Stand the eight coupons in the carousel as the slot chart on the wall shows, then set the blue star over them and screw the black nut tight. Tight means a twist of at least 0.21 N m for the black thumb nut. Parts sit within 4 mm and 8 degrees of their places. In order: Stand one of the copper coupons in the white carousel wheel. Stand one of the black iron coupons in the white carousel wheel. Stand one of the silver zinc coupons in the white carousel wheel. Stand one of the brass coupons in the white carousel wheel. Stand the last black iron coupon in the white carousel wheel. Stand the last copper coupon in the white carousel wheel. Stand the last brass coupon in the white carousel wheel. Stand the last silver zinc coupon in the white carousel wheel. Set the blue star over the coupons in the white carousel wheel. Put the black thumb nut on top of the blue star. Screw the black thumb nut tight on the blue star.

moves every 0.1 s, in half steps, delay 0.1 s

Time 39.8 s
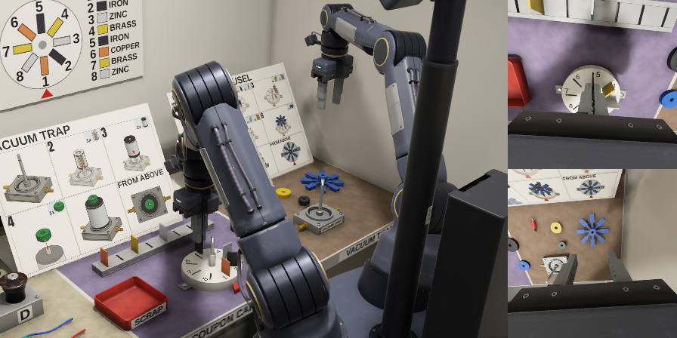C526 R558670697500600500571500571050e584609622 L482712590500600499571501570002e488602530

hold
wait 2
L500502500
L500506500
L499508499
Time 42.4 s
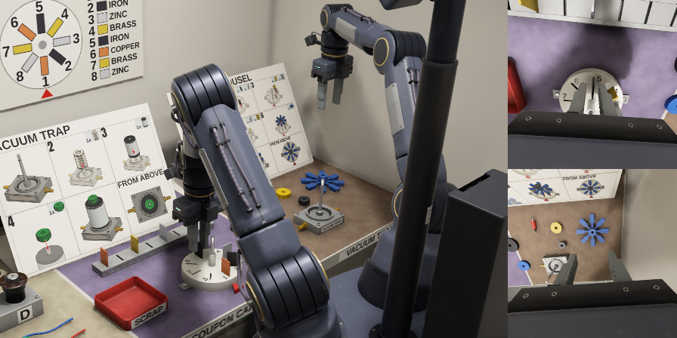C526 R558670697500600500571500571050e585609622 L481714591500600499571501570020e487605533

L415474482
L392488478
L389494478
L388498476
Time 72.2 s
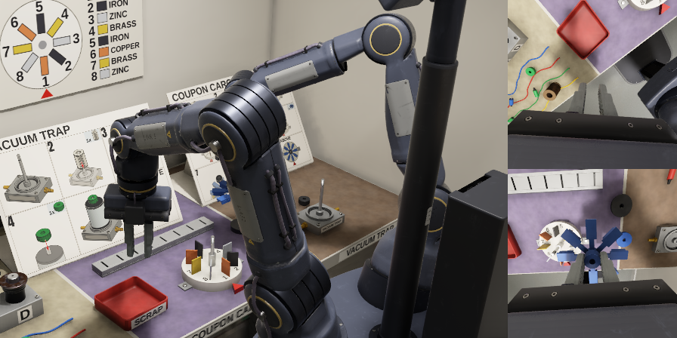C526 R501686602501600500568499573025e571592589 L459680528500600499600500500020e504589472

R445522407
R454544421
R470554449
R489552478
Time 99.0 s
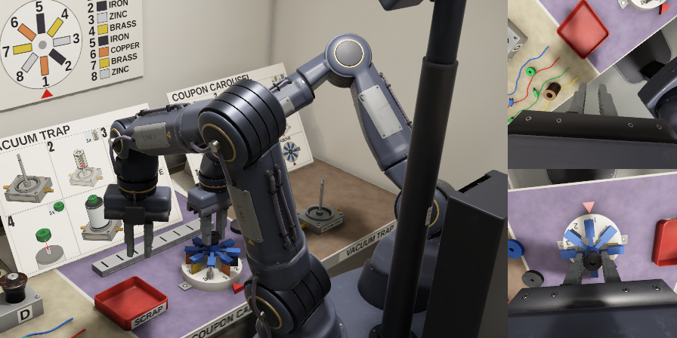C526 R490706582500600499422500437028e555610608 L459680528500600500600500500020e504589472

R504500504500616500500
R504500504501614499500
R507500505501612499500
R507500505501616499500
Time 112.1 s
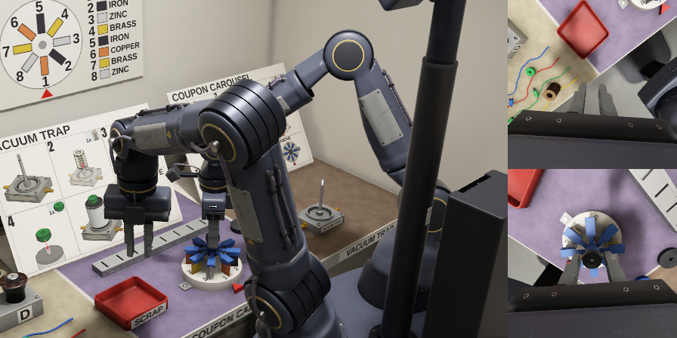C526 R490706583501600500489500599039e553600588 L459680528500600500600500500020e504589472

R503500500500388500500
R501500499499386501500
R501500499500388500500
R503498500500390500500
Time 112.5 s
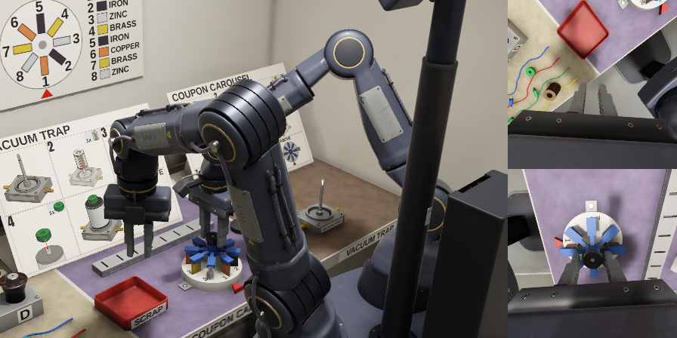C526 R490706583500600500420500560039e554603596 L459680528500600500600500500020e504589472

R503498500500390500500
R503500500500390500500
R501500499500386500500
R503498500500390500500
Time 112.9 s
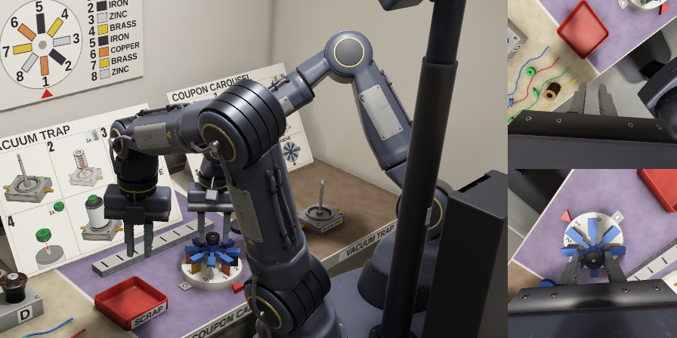C526 R490706583500600500401500484039e554607603 L459680528500600500600500500020e504589472

R503498500499388501500
R503500500500388500500
R501500499500388500500
R501500499500396500500
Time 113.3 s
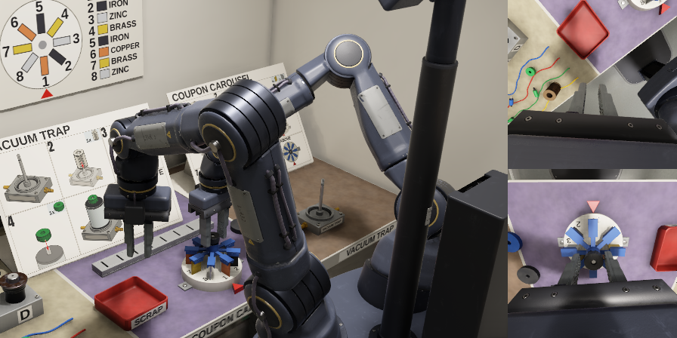C526 R490706583500600500443500418039e555611610 L459680528500600500600500500020e504589472

R503498500500436500500
R503498500500472500500
hold
R501500499499500501461
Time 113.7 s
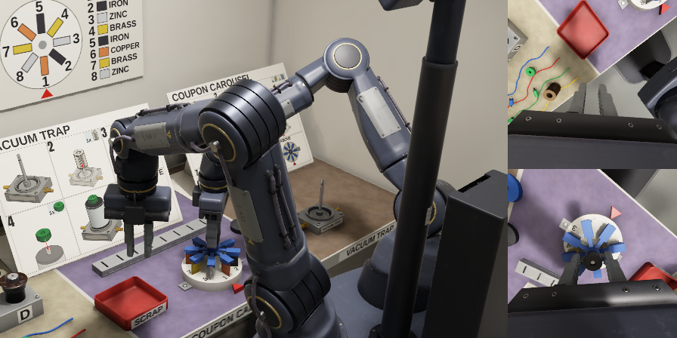C526 R490706583500600500490500401039e555614613 L459680528500600500600500500020e504589472

hold
R503498500500502500500
hold
hold
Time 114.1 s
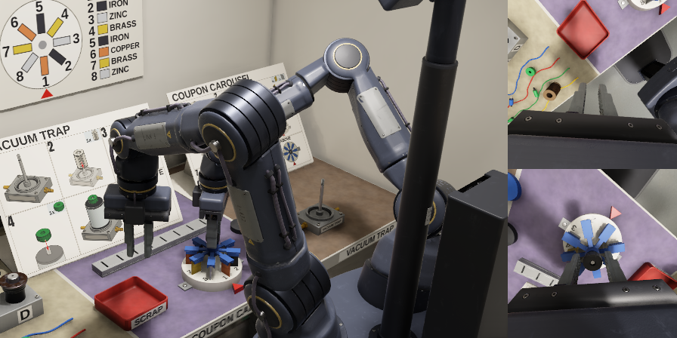C526 R490706583500600500489500401039e555614613 L459680528500600500600500500020e504589472

hold
hold
hold
R503500500500544500500
R503500500500588500500
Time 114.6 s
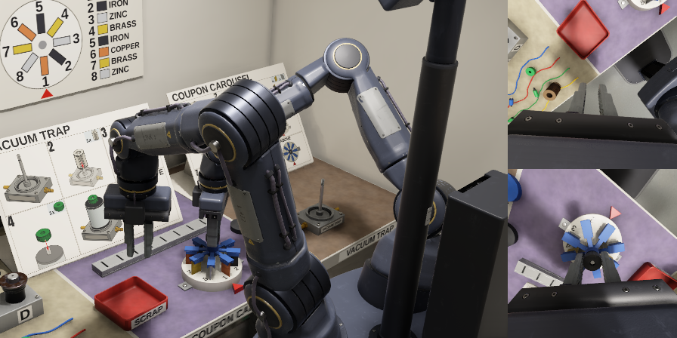C526 R490706583500600500489500401028e555614613 L459680528500600500600500500020e504589472

R501500501500608500500
R501500501500612500500
R503500503500614500500
R503500503500612500500
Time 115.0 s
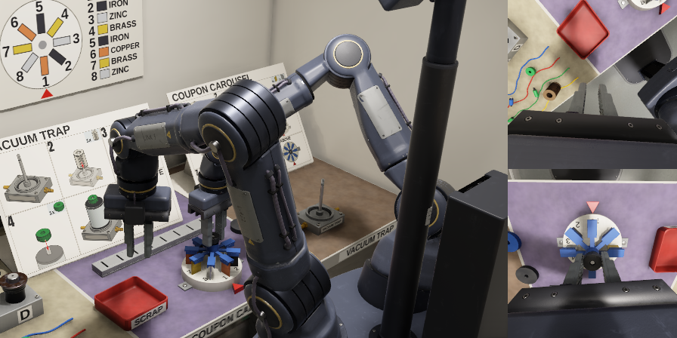C526 R490706583500600500429500430028e554610608 L459680528500600500600500500020e504589472

R504500504500612500500
R504500504501614499500
R505500503501612499500
R507500505501612499500
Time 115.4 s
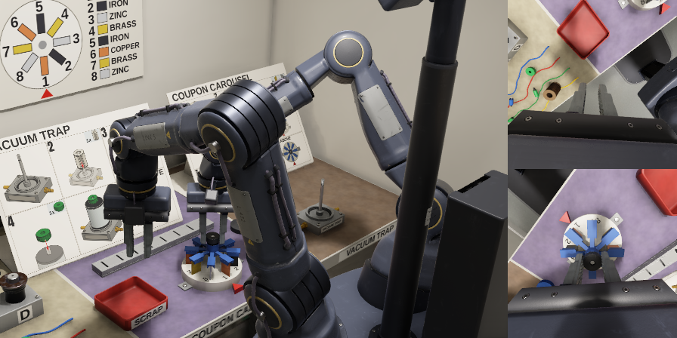C526 R490706582500600499400500502028e554606602 L459680528500600500600500500020e504589472

R507500505501612499500
R508500503501612499500
R508500503501612499500
R510500502501614499500
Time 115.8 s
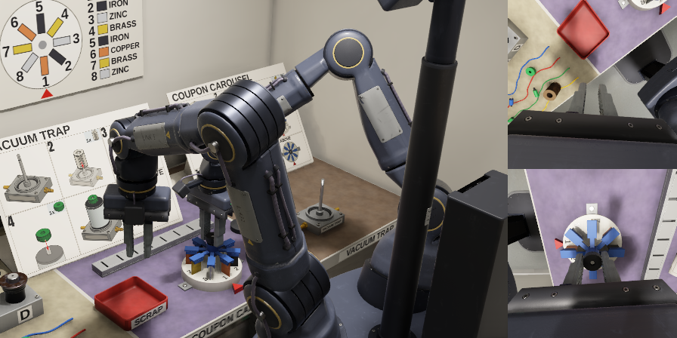C526 R489706583499600499432500573028e553603594 L459680528500600500600500500020e504589472

R510500502500610497500
R510500502500612497500
R511500501500612497500
R510500499500612497500
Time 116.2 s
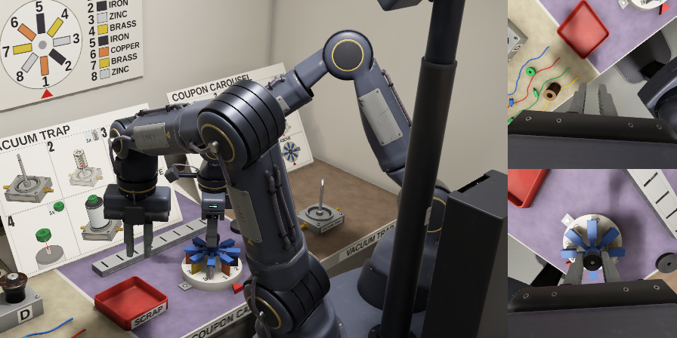C526 R489706583499600500505500600028e553600587 L459680528500600500600500500020e504589472

R510500499499610499500
R510500499499610499500
R510500496499610499500
R510500496499614499500
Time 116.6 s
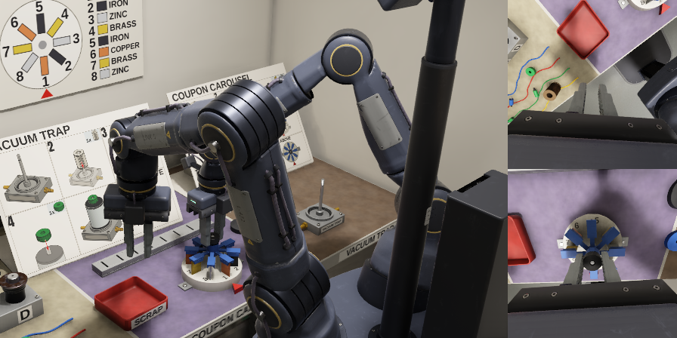C526 R489706583499600500574500567028e551599579 L459680528500600499600500500020e504589472

R507500496499614499500
R507500496499612499500
R507500496499612499500
R507500496499612499500
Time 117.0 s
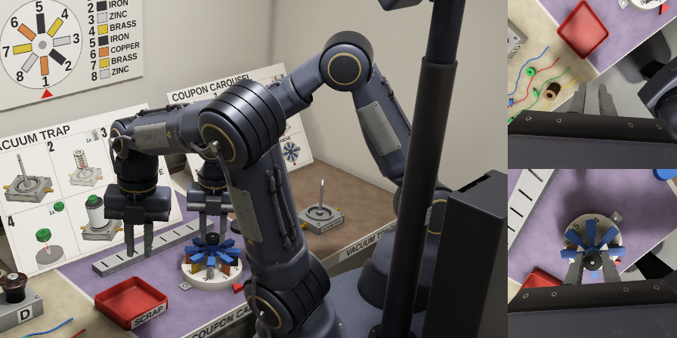C526 R490706584500600500600500493028e550598570 L459680528500600500600500500020e504589472

R504500496500612500500
R504500496500606500500
R504500496500584500500
R503500497500552500500
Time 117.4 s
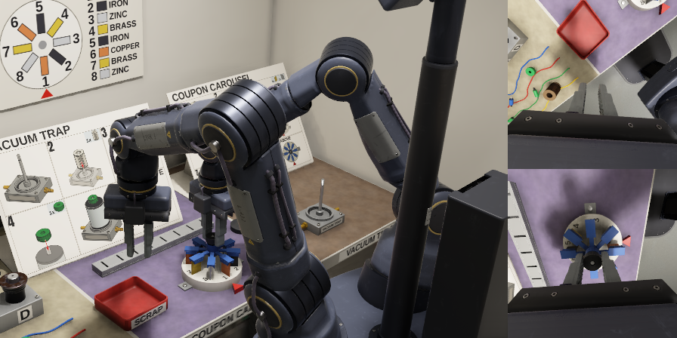C526 R490706583500600500565500424028e548599561 L459680528500600500600500500020e504589472

R503500497500538500500
R503500497500534500500
R503500497500534500500
R503500497500536500500e494508478
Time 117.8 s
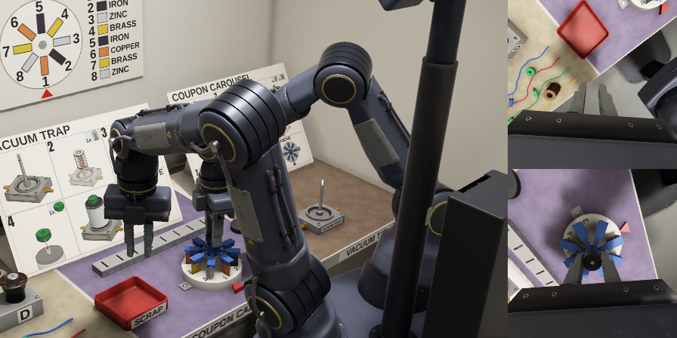C526 R490706583500600500537500407028e547600556 L459680528500600500600500500020e504589472

R501500499500536500500
R501500499500534500500
R501500499500526500500
R501500499499518501500
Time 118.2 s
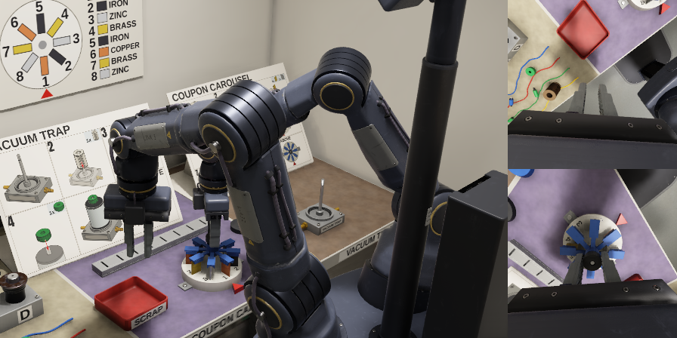C526 R490706583500600500514500401028e546601553 L459680528500600500600500500020e504589472

R501500499499514501500
R501500499500512500500
R503500500500512500500
R503500500500514500500
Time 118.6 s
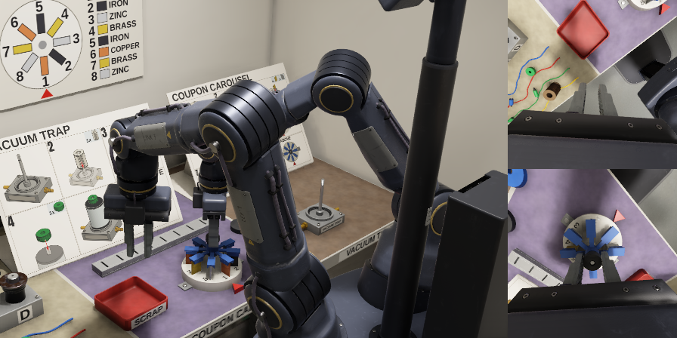C526 R490706583500600500503500400028e546602552 L459680528500600500600500500020e504589472

R503498500500498500500
hold
hold
hold
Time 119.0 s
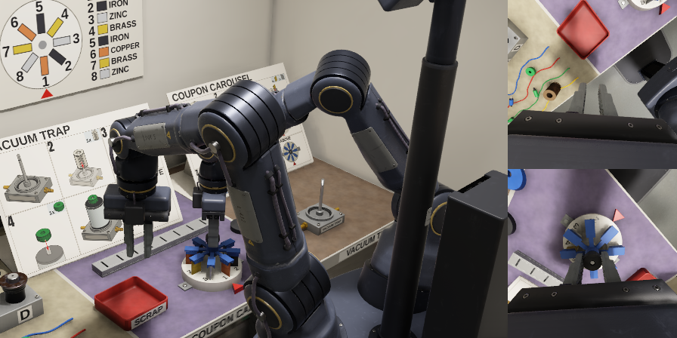C526 R490706583500600500501500400028e546602551 L459680528500600500600500500020e504589472

hold
R503498500500506500500
R503498500500514500500
R503498500500514500500
hold
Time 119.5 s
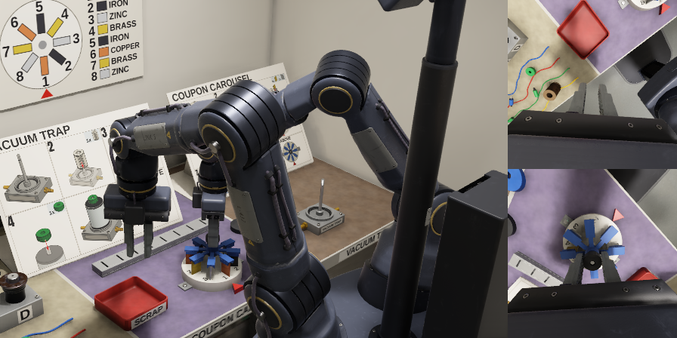C526 R490706583500600500498500400028e546602551 L459680528500600500600500500020e504589472

hold
R503498500500502500527
hold
hold
hold
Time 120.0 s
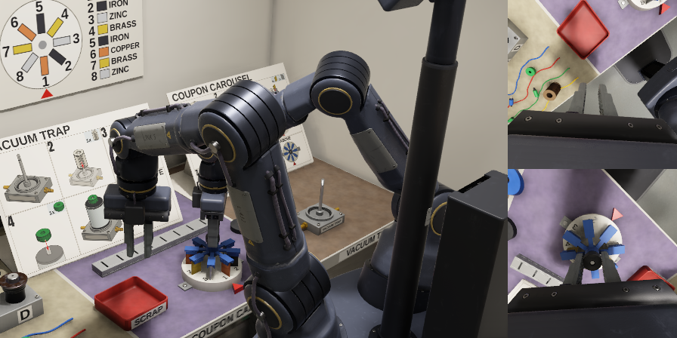C526 R490706583500600500496500400031e545602551 L459680528500600500600500500020e504589472

hold
hold
R503496500
R503478500
R503456497
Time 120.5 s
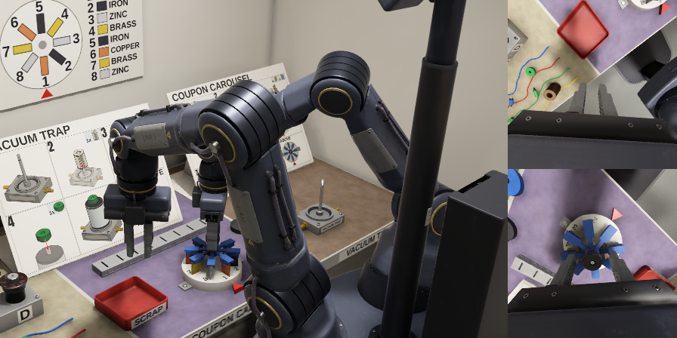C526 R490706583501600500495500400055e545602551 L459680528500600500600500500020e504589472

R507428493
R516410485
R530406473
R541420461
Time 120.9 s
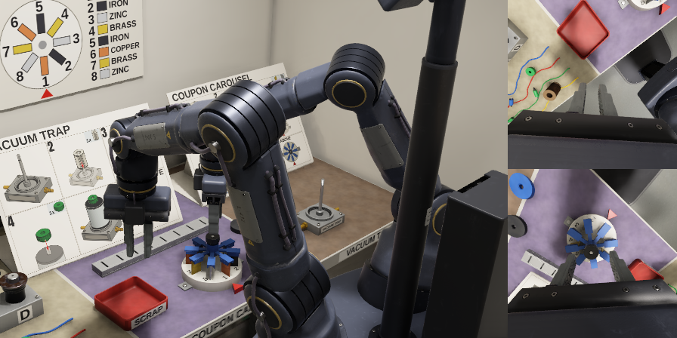C526 R492693582500600500495500400055e553597549 L459680528500600500600500500020e504589472

R539438463
R530460473
R518480487
hold
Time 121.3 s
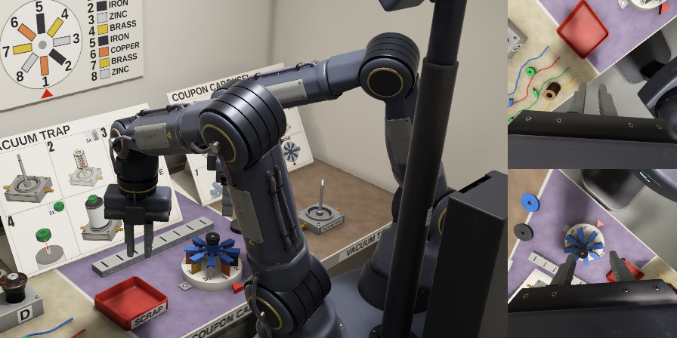C526 R498680575500600500495500400055e565592547 L459680528500600500600500500020e504589472

hold
hold
hold
hold
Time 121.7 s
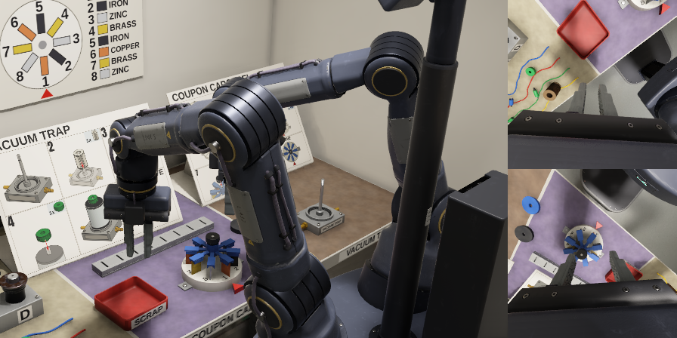C526 R499679574501600500495500400055e566591546 L459680528500600500600500500020e504589472

hold
hold
hold
hold
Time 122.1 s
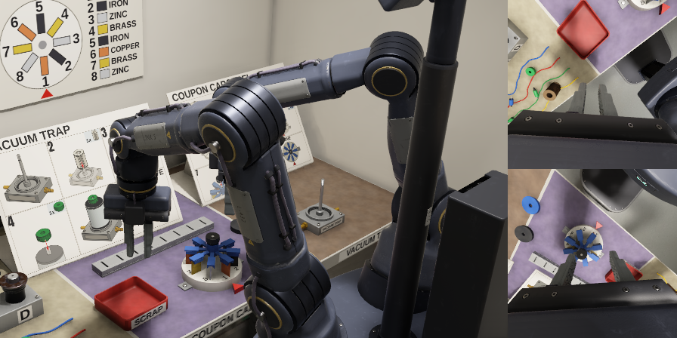C526 R499679574501600500495500400055e566591546 L459680528500600500600500500020e504589472

done
